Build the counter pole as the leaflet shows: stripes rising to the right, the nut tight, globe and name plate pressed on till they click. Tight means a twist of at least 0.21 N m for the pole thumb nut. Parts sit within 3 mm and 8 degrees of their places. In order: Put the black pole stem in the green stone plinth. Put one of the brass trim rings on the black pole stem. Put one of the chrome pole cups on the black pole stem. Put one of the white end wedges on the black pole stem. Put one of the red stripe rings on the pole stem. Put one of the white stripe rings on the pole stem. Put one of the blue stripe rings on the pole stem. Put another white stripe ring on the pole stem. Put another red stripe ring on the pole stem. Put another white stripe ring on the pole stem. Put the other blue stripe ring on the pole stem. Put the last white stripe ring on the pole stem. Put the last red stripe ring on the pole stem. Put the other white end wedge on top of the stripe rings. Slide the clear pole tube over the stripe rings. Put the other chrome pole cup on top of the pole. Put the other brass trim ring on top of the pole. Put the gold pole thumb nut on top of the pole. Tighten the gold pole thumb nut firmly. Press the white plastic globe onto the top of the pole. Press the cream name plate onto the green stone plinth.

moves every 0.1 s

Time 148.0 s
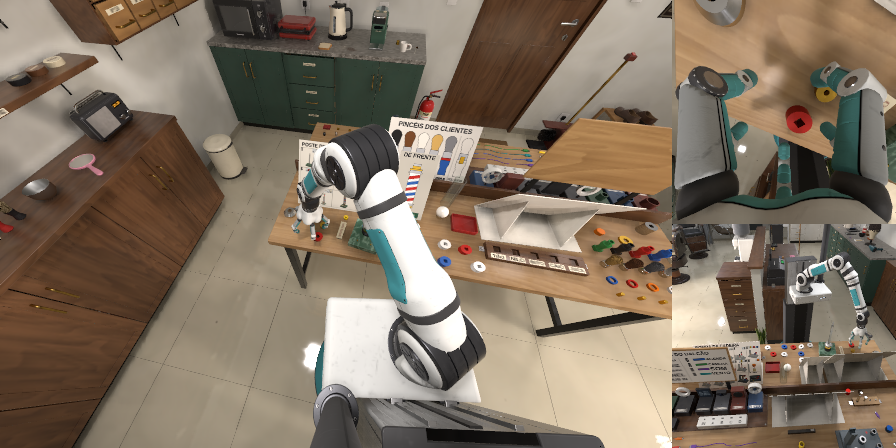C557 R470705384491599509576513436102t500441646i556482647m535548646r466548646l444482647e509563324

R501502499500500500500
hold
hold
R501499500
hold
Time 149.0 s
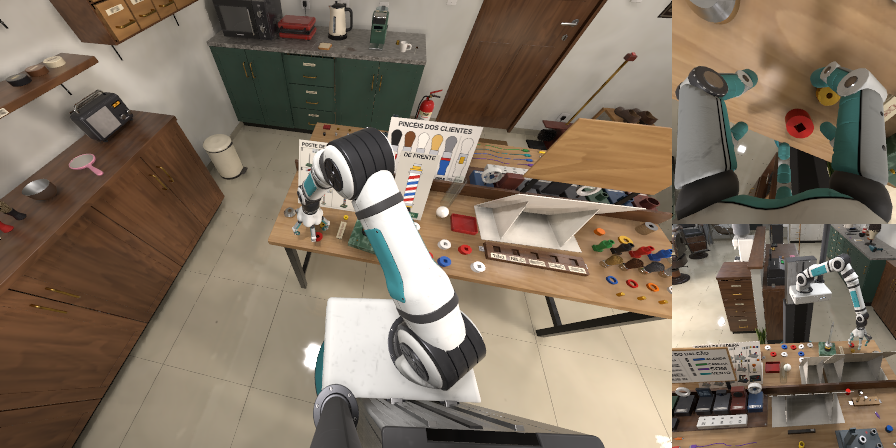C557 R470709384491599509576513436102t500441646i556482647m535548646r466548646l444482647e508565325

R499519499500499501500
R500516498
R501511498500500500500
R501504499
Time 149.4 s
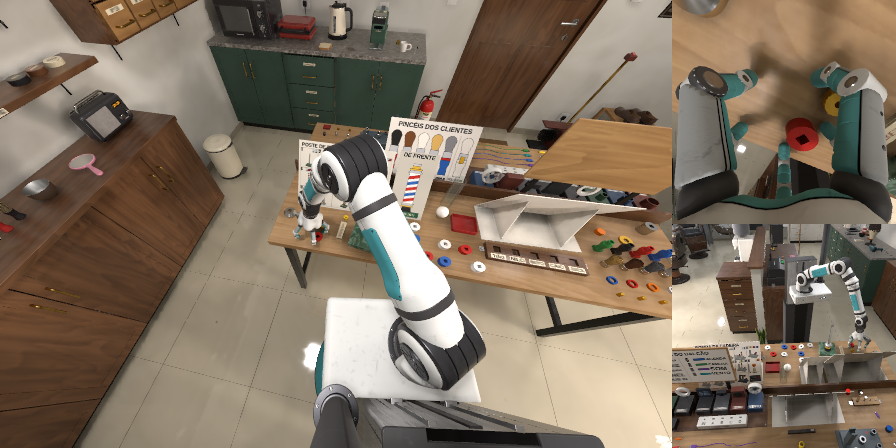C557 R469716384491599508576512436102t500441646i556482647m535548646r465548646l444482647e507570328

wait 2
Rt500502500i498501500m499499500r501498500l502501500
Rt500505500i495502500m497496500r502496500l504502500
Rt500504500m496495500r503495500l505502500
Rt500507499i490503499m493491499r507491499l510503499
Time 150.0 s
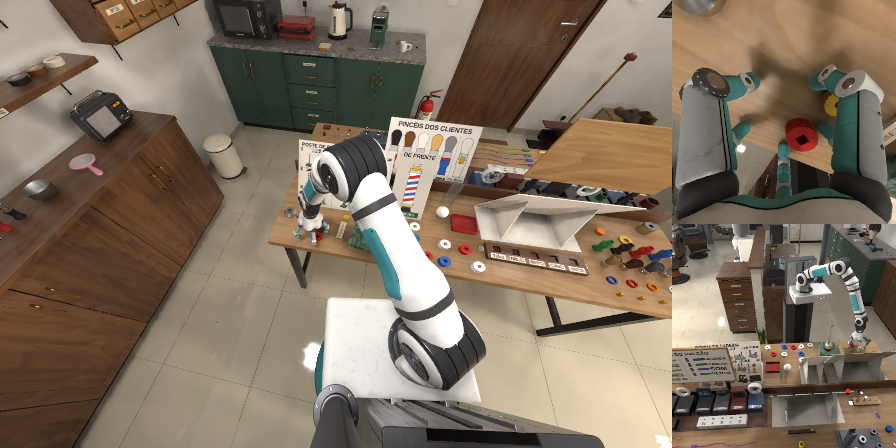C557 R470716384491599508576512436094t500445646i552483647m532544646r467544646l447483647e506571328

Rt500507499i491503499m494492499r507491499l510503499
R501499498t500510499i488504498m492490498r508490498l512504498
R502499498t500507500i492502499m495494499r505494499l508502499
R503499498t500508500i490503499m493491499r507492499l509503499
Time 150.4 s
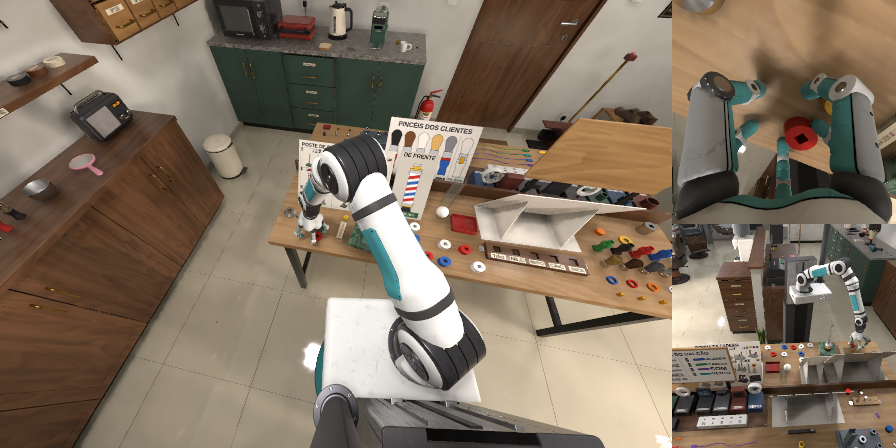C557 R470716383491599508576512436074t500455645i540487645m528535645r472535645l460487645e507570328

R503499498t500508500i491503499m492491499r508492499l509503499
R502499498t500508499i491503498m491491498r509491498l509503498
Rt500497501i506498502m498504502r501504502l495498502
Rm499506502
